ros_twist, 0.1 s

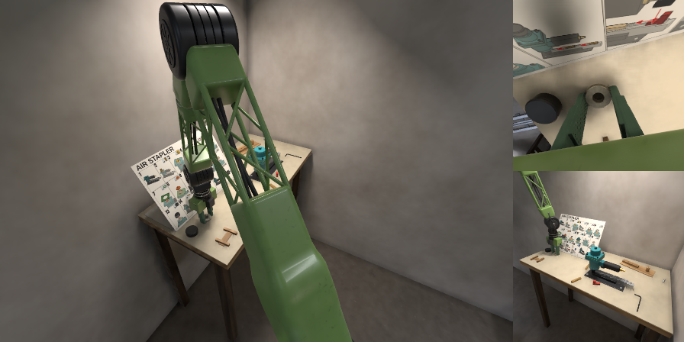R 706 97 1, 0 0 -100, 60 -80 0, 38. Base. Head -23 35. Camera 21 160 707, 75 -32 -57, -39 -92 0

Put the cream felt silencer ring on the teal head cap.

twist: {linear: {x: 0.000, y: -0.002, z: 0.049}, angular: {x: 0.00, y: 0.00, z: 0.00}}
gripper: {position: 0.000}
cmd_vel: {linear: {x: 0.000, y: 0.000}, angular: {z: 0.00}}
head: {pan: 0.00, tilt: 0.00}
